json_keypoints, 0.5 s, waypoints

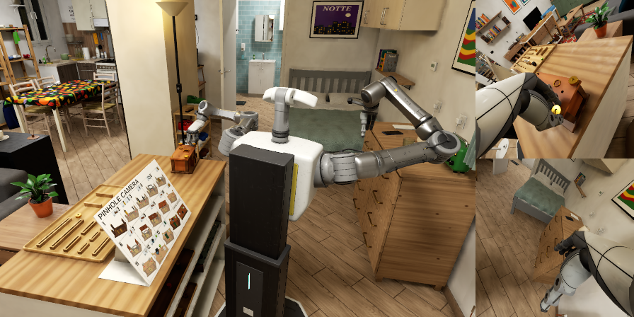R 546 -238 327, 0 0 -100, 100 0 0, 104, tips 9 -10 133, 25 112 135, 7 113 135, -11 113 131. L 419 699 117, 1 -1 -100, 99 -16 1, 17, tips 16 -34 135, 26 -67 135, 7 -67 135, -11 -44 70. Base. Camera -930 -368 808, 79 44 -42, 49 -87 0
{"right": {"points": [546.2, -237.5, 447.0, 484.1, -237.7, 327.1, 607.8, -237.6, 326.9], "thumb": [8.8, -10.0, 133.1], "index": [24.9, 112.2, 134.9], "middle": [6.5, 112.7, 135.3], "ring": [-11.4, 113.1, 131.3]}, "left": {"points": [417.5, 700.7, 237.3, 436.8, 696.5, 117.5, 400.3, 702.5, 117.1], "thumb": [15.8, -33.9, 134.6], "index": [25.6, -67.0, 135.4], "middle": [6.9, -67.3, 135.5], "ring": [-10.8, -43.8, 69.9]}, "base": [0.0, 0.0, 0.000]}

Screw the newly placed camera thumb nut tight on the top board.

{"right": {"points": [546.5, -238.1, 446.8, 484.4, -238.2, 326.9, 608.1, -238.1, 326.6]}, "left": {"points": [418.2, 697.8, 237.8, 424.1, 687.4, 117.9, 413.4, 706.6, 117.7], "thumb": [16.8, -46.6, 131.0], "index": [24.6, -60.4, 133.8], "middle": [6.9, -61.8, 133.5], "ring": [-10.8, -44.3, 63.9]}, "base": [-0.6, -0.1, 0.000]}
